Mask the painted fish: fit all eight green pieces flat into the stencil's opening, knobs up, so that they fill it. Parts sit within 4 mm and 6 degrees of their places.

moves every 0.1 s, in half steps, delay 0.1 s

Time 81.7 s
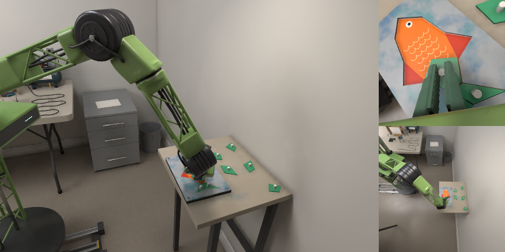C529 R520668448508578562599500486010e445528425

R501506498
R501504498
R502504496
hold
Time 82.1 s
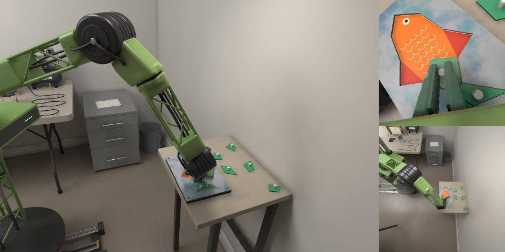C529 R520669448508578562599500486010e446529424

hold
hold
R500502500500500500514
R500502500500500500512
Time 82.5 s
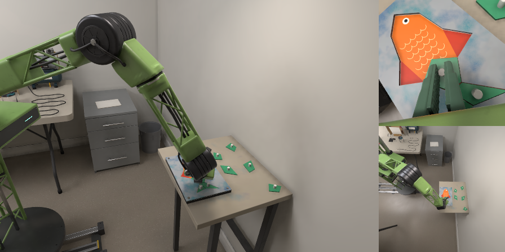C529 R520669448508578562599501486010e446529424

hold
hold
hold
hold
R502496501
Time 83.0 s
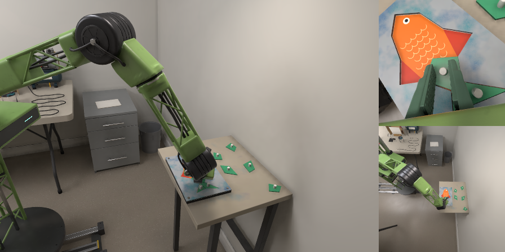C529 R520669447508578562599501486022e446529424

R502480501499500497500
R504466509499502497500
R511460522496504498500
R524468540496506500500
